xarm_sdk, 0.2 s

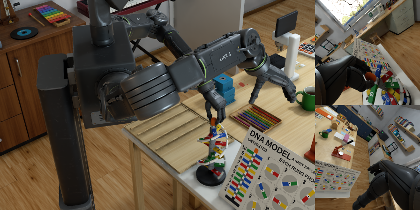R 461 -274 607, 0 0 -100, 100 0 0, 81, tips 13 -10 103, 18 89 104, 3 89 105, -11 90 102, -24 88 86. L 424 70 279, -3 -8 -100, -62 78 -5, 13, tips 12 -26 104, 20 -53 105, 5 -51 104, -9 -36 47, -18 -35 43. Base. Camera 28 -1148 1266, 12 80 -58, 98 -18 -4
right.set_servo_cartesian([461.3, -274.5, 607.1, -179.9, -0.1, 90.0])
right.set_gripper_position(850)
right.move_thumb(12.6, -10.3, 103.3)
right.move_index(17.7, 89.0, 104.3)
right.move_middle(3.3, 89.5, 105.3)
right.move_ring(-10.5, 89.9, 102.2)
right.move_little(-23.7, 87.8, 85.8)
left.set_servo_cartesian([423.8, 69.6, 279.4, -177.4, -3.9, -141.7])
left.set_gripper_position(142)
left.move_thumb(12.2, -26.0, 104.4)
left.move_index(20.0, -53.4, 105.2)
left.move_middle(5.2, -50.6, 104.5)
left.move_ring(-8.8, -35.5, 47.0)
left.move_little(-18.4, -35.3, 43.0)
base.move(0.0, 0.0, 0.0)

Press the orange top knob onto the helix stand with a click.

right.set_servo_cartesian([461.1, -274.3, 607.2, -179.9, 0.0, 90.0])
left.set_servo_cartesian([423.3, 69.7, 266.9, -177.4, -3.9, -141.7])
left.set_gripper_position(1)
left.move_thumb(14.6, -44.3, 97.6)
left.move_index(18.0, -41.5, 101.3)
left.move_middle(5.2, -44.8, 102.5)
left.move_ring(-8.9, -35.6, 46.7)
left.move_little(-18.0, -35.4, 43.2)
base.move(0.0, -0.1, 0.0)
